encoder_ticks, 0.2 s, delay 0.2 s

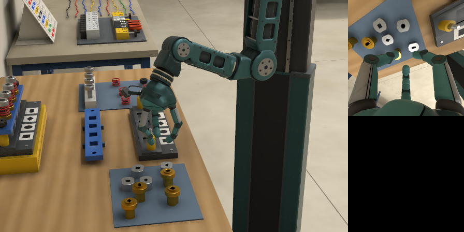R joints 42 -3 117 11 -76 164, 343 -210 969, 0 0 -100, -91 42 0, 36, tips 0 -27 153, 23 13 152, -23 13 152. Torso joints 832. Base. Camera 1592 364 1627, -84 -36 -40, -38 92 -1
2527,2013,3385,2178,1180,3909,36,0,-27,153,23,13,152,-23,13,152,832,0,0,2048

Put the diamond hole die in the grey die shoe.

2468,2083,3191,2147,1312,3943,50,0,-34,153,29,17,153,-29,17,153,832,0,0,2048
